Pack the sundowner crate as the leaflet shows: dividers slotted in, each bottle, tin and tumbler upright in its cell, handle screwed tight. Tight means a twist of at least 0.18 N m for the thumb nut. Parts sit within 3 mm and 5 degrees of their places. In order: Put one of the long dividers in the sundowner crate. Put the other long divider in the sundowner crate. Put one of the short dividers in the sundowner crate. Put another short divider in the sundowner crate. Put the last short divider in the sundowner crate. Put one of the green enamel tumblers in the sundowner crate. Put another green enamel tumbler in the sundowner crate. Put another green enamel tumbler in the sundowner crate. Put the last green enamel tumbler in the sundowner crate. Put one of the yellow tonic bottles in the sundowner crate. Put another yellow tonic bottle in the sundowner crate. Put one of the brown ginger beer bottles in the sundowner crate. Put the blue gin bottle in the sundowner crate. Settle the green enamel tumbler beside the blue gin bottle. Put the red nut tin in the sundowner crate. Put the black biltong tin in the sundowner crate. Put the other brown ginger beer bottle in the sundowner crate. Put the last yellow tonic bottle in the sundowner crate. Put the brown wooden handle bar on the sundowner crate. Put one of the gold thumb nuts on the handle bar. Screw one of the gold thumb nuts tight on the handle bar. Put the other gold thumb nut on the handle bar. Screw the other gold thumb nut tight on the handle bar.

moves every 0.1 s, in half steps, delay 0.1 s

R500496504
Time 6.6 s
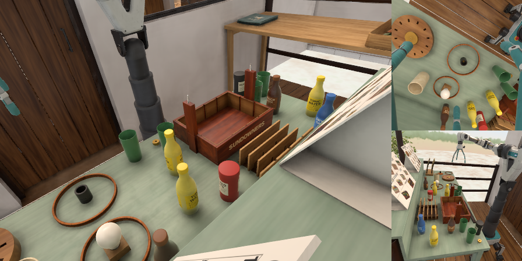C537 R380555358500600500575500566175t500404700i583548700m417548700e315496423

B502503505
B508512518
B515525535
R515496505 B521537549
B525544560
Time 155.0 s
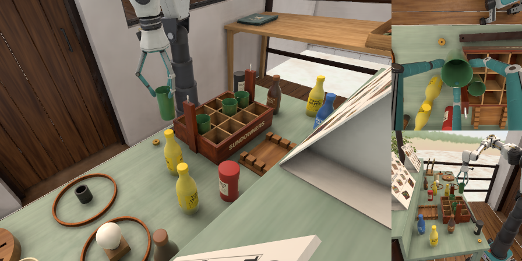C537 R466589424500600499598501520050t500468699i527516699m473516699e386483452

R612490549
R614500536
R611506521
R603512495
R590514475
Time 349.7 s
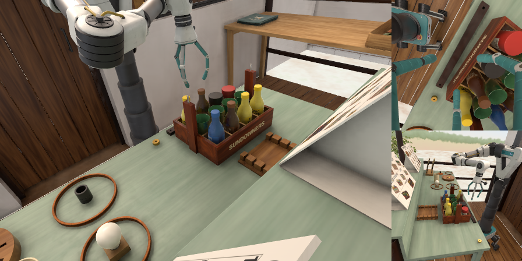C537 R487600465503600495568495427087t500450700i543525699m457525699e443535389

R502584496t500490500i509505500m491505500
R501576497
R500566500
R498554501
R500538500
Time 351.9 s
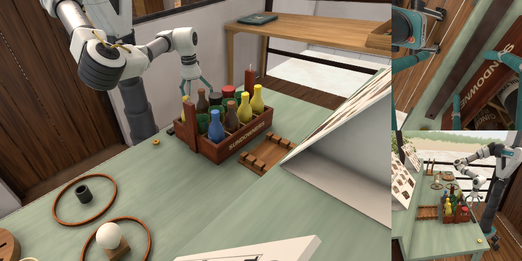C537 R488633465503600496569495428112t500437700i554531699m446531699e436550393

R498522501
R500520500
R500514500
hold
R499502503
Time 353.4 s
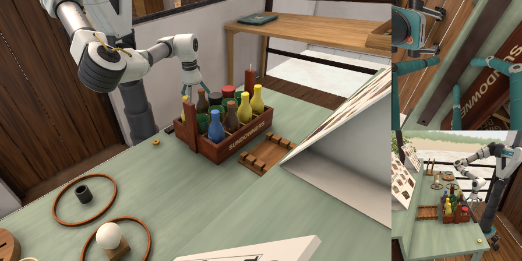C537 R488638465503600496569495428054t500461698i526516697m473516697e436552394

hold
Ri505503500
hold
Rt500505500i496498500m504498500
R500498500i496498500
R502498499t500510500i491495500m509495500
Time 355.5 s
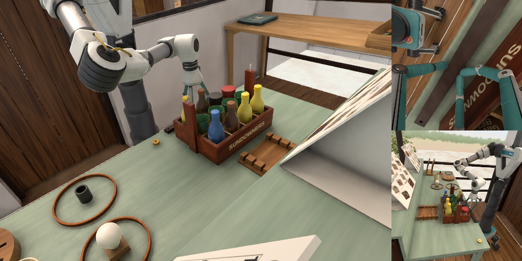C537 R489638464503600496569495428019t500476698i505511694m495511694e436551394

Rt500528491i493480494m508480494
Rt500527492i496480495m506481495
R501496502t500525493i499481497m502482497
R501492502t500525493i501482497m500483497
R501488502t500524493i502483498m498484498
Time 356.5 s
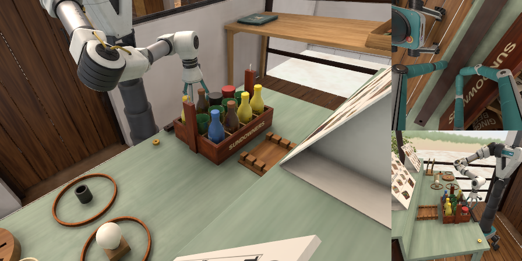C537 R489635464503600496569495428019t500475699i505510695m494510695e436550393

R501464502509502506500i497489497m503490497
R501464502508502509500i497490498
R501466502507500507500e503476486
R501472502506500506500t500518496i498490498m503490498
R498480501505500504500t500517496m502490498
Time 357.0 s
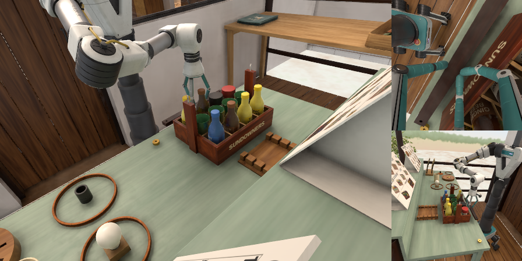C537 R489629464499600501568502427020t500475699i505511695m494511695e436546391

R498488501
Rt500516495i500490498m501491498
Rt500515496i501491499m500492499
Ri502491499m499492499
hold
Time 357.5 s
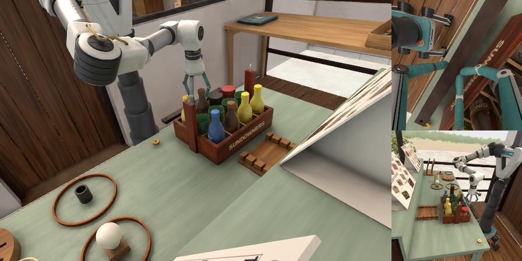C537 R489626464496600504568506427020t500475699i506511695m494511695e437545390

Rt500514496
hold
hold
R499500503
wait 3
R499482503
R499462503
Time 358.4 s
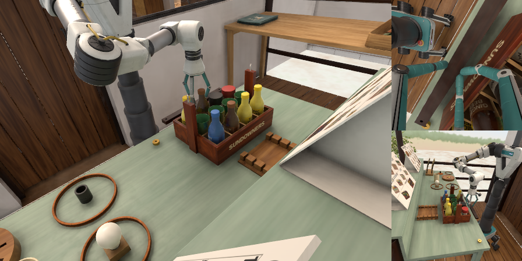C537 R489626464496600504568506427020t500475699i506511695m494511695e437545390

R499436503
R498418501t500516496i500493499m500493499
R499406503e513454483
R499402503
R500402504
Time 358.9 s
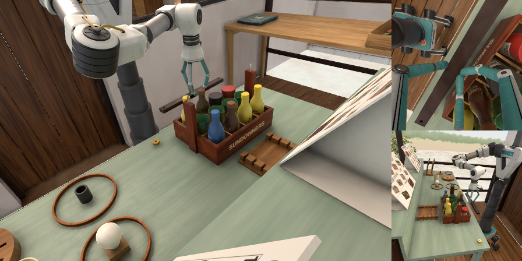C537 R489611464497600504568505427020t500475699i506511695m494511695e438539388

R501402506
R502404503t500514496i501492499m499493499
R506406499
R515410486
R524416474498502501500
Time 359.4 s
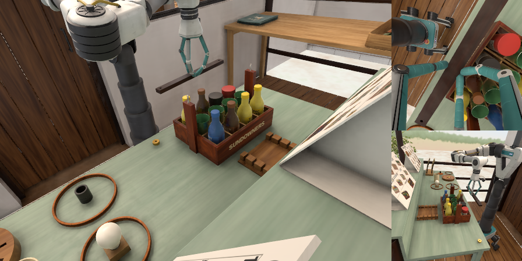C537 R490590464497600504568505427021t500475699i506511695m494511695e442529386

R537430456
R546444446500504500500e490456483
R554460439
R554472439
R553482441
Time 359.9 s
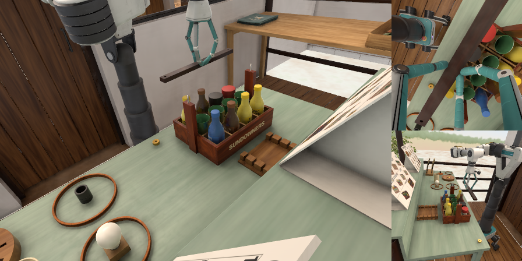C537 R499577453497600504567505426021t500475699i506511695m494511695e442519383

R552492443498500501500
R552498443
R551500445t500515496i500492499m500492499
R551502445
R547504447
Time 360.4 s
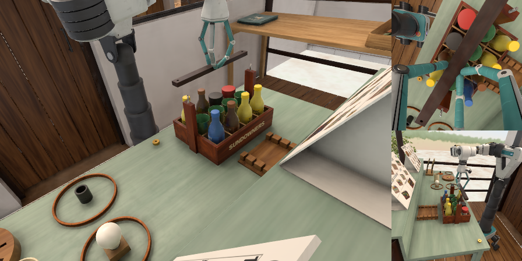C537 R511576439496600504567506426020t500476699i506511695m494511695e442517382

R535508462
R518510480
R507514496499500498500
R501514502
R498514504
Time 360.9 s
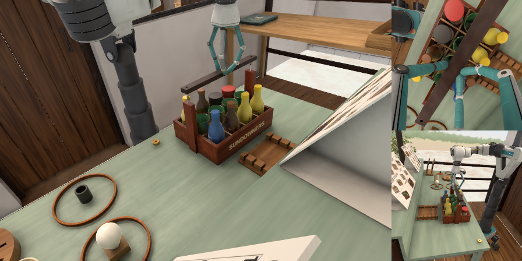C537 R517579433496600504567506426020t500476699i506511695m493511695e442517383

R498510504
hold
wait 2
R498498501
hold
R497500499
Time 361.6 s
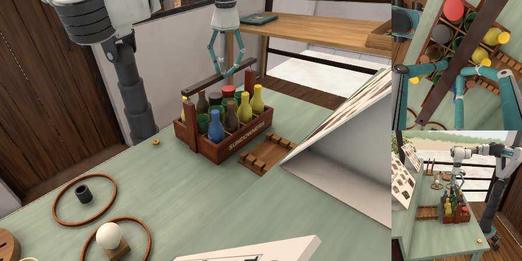C537 R517581433496600504567505426020t500476699i506511695m493511695e442518383

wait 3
R498498504
hold
R499500503
R499500503
R499502503
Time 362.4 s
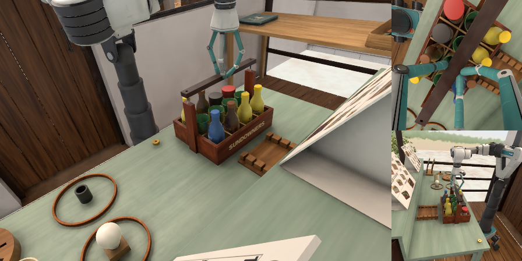C537 R516581432496600504567505426020t500476699i506511695m493511695e442519382

Rt500514496m500493499
R499500503
R499500503
R499502503
hold
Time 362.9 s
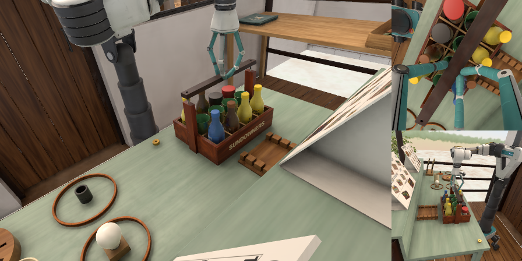C537 R516582432496600504567505426021t500475699i506511695m493511695e442519383

R500500504
R500500504
R500502504
hold
hold
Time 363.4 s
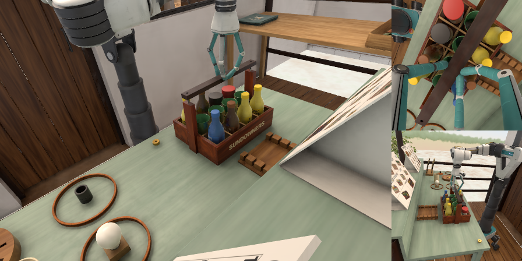C537 R517583432496600504567505426021t500475699i506511695m493511695e442520383

hold
R498500504
R497502502
R497506502
R497508502
R497510502
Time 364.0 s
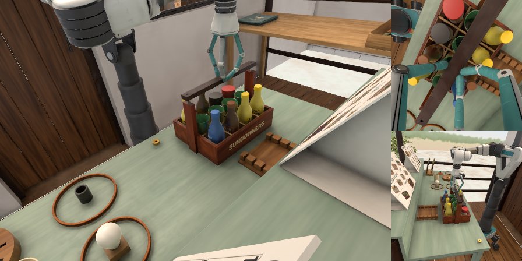C537 R516584432496600504567505426021t500475699i506511695m493511695e441520383

R499508503
R499508503
R499508503
R499508503
R499506503
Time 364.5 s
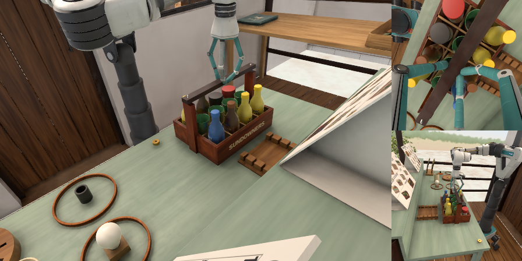C537 R516587432496600504567505426021t500475699i506511695m494511695e441521383

R499506503
R499504503
R498504504
hold
R498502504
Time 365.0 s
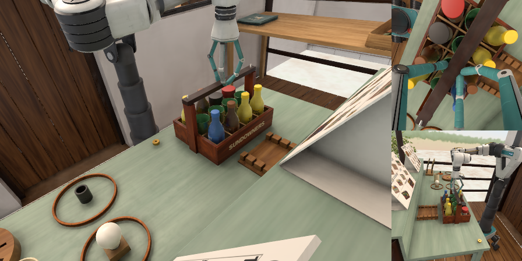C537 R516588432496600504567505426021t500476699i506511695m494511695e441522383

Rt500515496i499491499m500492499
hold
Rm501492499
hold
R498502504t500511497i499494499m500494499
Rt500504499i500498500m500498500
Rt500499500i501500500m499500500
Rt500499500i502500500m499500500
Rt500498500i502500500m498500500
Rt500498500i503501500m497501500
Rt500494500i509503501m491503501
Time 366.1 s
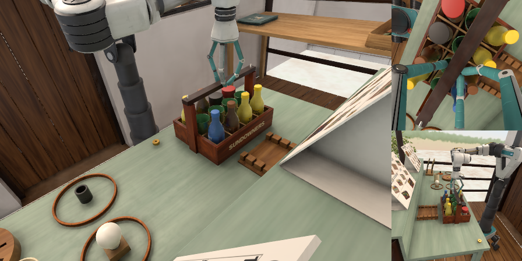C537 R516589432496600504567505426024t500474699i507513695m493513695e441523383

Rt500489500i518506503m482505503
Rt500490500i520505503m481505503
Rt500495500i515503502m486503502
Ri508501501m492502501
Rt500501500
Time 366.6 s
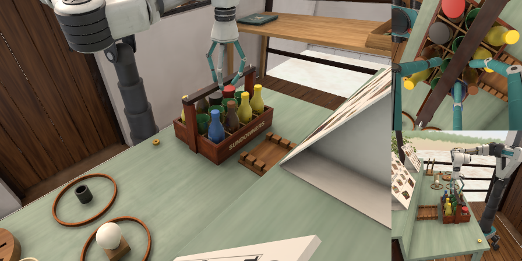C537 R516589432496600504567505426058t500462699i529518699m472518699e441523383

hold
hold
R498488504499498498500e497488495
R495476503499494498500m500499500
R493460504495490496500t500504499i495496499m505496499
R490452504495486496500t500502500i499499500m501499500
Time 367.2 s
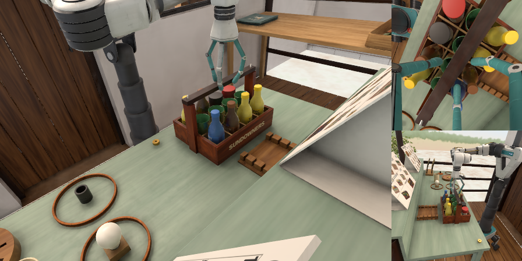C537 R516587432497600503568505427061t500463699i532519699m468519699e441521382

R483452499494480494500t500503500i496497500m504498500
R473456491495474496500t500508499i491495498m509495498
R461468482496464498500t500501500i499499500m501499500
R452478475498458501500t500505499i494497499m506497499
R447486471500456500500t500497501i505503502m495503502
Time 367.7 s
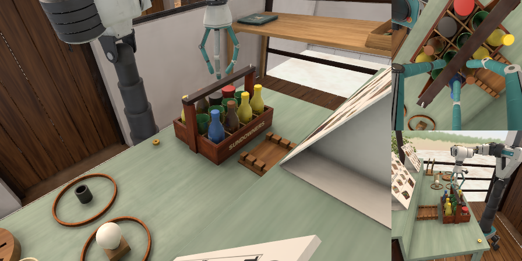C537 R512578430500600499579499439043t500470698i523513698m477514698e437516379

R446488470501454502500i502501501m498501501
R443488469500454500500t500498501i504502501
R442486467498454501500t500501500i500500501
R442488467498454501500t500504499i495497499m505497499
R446488470499456503500t500501500i499500500m501500500
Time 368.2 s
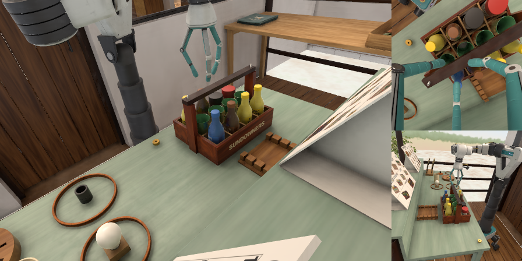C537 R500576423501600499595499470050t500468699i527516700m473515699e425515373

R462492481501470502500
Rm498501501e476518496
Re493536504
R492500498498492501500t500502500i497498500m502498500
R473500486498478501500t500506499i492495498m508495498
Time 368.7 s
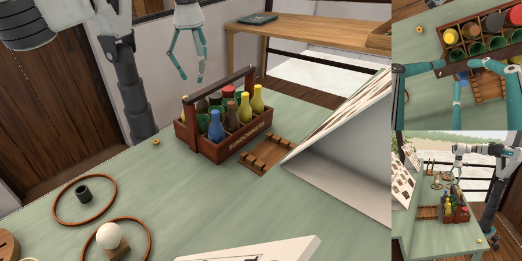C537 R493575418500600500600500490048t500469699i526515699m474515700e417516371

R451502478498464501500t500501500i500499500m500500499
R440506476500456500500i503501500m498502500
R439512477500454500500i505503501
R440518478500454500500m498501501
R441524480500454500500
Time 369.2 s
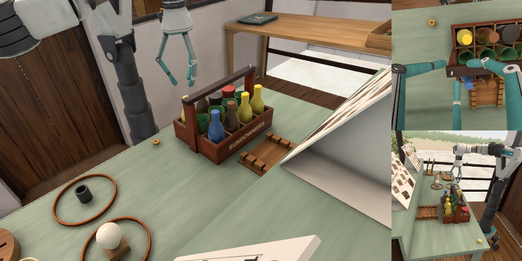C537 R484576414500600499599500515045t500471699i525514699m475515699e406517369

R439526481500452500500
R440528483498452501500
R441530485498454501500
R445532487499454503500
R448534492501454502500
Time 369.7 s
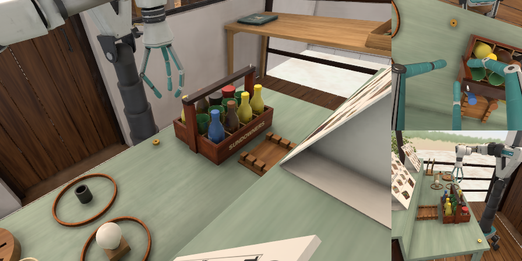C537 R471582409501600499587500549046t500471699i525515699m474515699e390517367

R451538497500454500500
R458544505500454500500
R465540508500460500500
R479530508500472500500
R490518506500484500500
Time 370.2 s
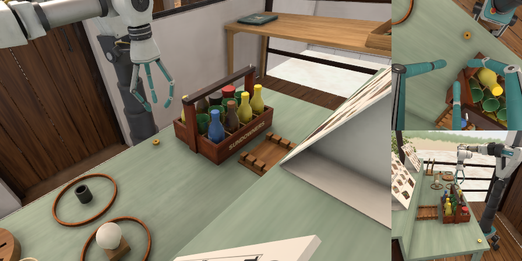C537 R461591408500600500565500576046t500471699i525515699m474515699e379517368

R495510508498490501500
R495508508498490501500
R495510508500490500500
R494510506500492500500
R498508508500490500500e489516505
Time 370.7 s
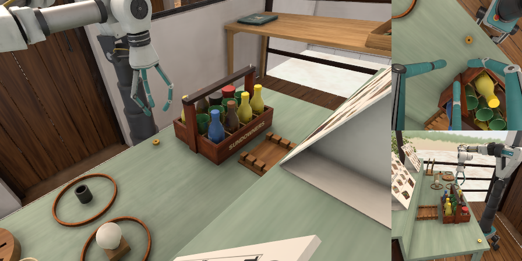C537 R460595409500600499557501582046t500471699i525515699m474515699e378518368

R503506512499488498500e493550511
R503508512499488498500e488582522
R494512506500492500500e476602534
R488514503500490500500e471620548
R483522503498488501500e470624558
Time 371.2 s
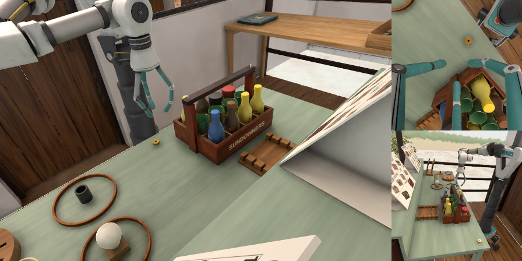C537 R460597410500600500550500587046t500471699i525515699m474515699e377530371

R484528508498484501500e473600552
R486528508498480501500e476562538
R486534511498474501500e475538527
R482544516498466501500
R478554521498458501500
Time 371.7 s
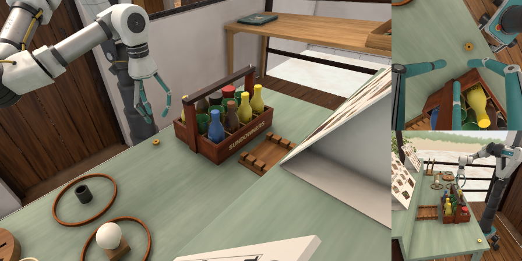C537 R457602411500600500540500592046t500471699i525515699m474515699e372551381

R474558523499454498500e463498509
R475560525499454498500
R477560524500456500500
R483556522500460500500
R488554519500468500500
